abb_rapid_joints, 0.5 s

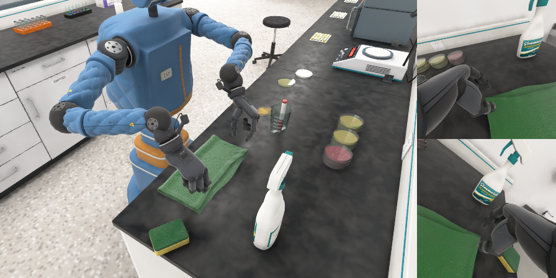R joints 67 71 -53 97 60 -67 35, 581 -469 84, 2 0 -100, 98 -18 2, 19, tips 17 22 123, 26 71 125, 6 43 75, -13 40 67. L joints 91 -6 -88 71 50 -65 100, 588 -189 82, 0 -46 -89, -99 -11 6, 19, tips 17 -21 124, 26 -71 125, 6 -43 75, -13 -40 67. Torso joints 319. Camera 897 -882 693, -42 64 -64, 85 53 -2
T_ROB_R: MoveAbsJ [67.3,71.1,-53.4,96.9,60.4,-67.1,35.4], vmax, fine, tool0;
T_ROB_R: g_MoveTo 19.3;
T_ROB_R: Set_thumb [16.7,21.6,123.4];
T_ROB_R: Set_index [25.7,71.4,125.2];
T_ROB_R: Set_middle [5.6,43.4,75.2];
T_ROB_R: Set_ring [-13.1,39.8,66.6];
T_ROB_L: MoveAbsJ [91.3,-5.9,-87.5,70.8,49.6,-65.3,100.3], vmax, fine, tool0;
T_ROB_L: g_MoveTo 19.3;
T_ROB_L: Set_thumb [16.7,-21.5,123.7];
T_ROB_L: Set_index [25.7,-70.9,125.1];
T_ROB_L: Set_middle [5.6,-43.5,75.1];
T_ROB_L: Set_ring [-13.1,-40.1,66.7];
Set_torso [318.8];

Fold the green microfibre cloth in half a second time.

T_ROB_R: MoveAbsJ [69.0,68.8,-55.6,97.2,69.3,-62.5,19.8], vmax, fine, tool0;
T_ROB_R: g_MoveTo 19.5;
T_ROB_R: Set_thumb [16.8,21.2,123.4];
T_ROB_R: Set_index [25.6,71.6,125.2];
T_ROB_R: Set_middle [5.6,43.5,75.3];
T_ROB_R: Set_ring [-13.3,39.7,66.3];
T_ROB_L: MoveAbsJ [93.1,-3.3,-90.7,76.2,51.6,-59.1,85.9], vmax, fine, tool0;
T_ROB_L: Set_thumb [16.8,-21.2,123.7];
T_ROB_L: Set_index [25.5,-71.1,125.1];
T_ROB_L: Set_middle [5.6,-43.5,75.2];
T_ROB_L: Set_ring [-13.3,-40.6,66.4];
